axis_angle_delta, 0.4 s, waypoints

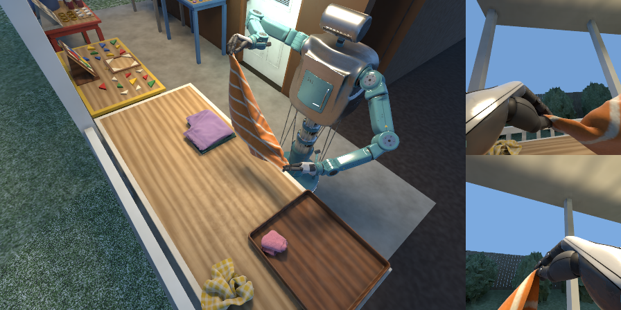R 564 -219 1400, 84 37 -39, 53 -43 73, 0, tips 15 49 123, 22 52 126, 5 44 122. L 584 263 1045, 62 -67 -41, -68 -19 -71, 0, tips 12 -38 125, 21 -48 125, 8 -50 126. Base. Camera 1230 641 1970, -41 -49 -77, -80 60 4

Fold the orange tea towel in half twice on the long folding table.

right position: 0.1 -1.2 -2.4; rotation: -0.83 -0.28 0.48 17.6; thumb: 0.3 2.3 -1.1; index: -0.3 -2.0 -1.0; middle: -0.1 -0.1 -0.1
left position: -0.2 2.2 2.1; rotation: 0.75 -0.60 -0.27 16.7; gripper: 0.0; thumb: 0.6 -3.0 -1.4; index: -0.3 1.6 -0.7; middle: -0.4 1.2 -0.6
base: 0.0 0.0 0.0
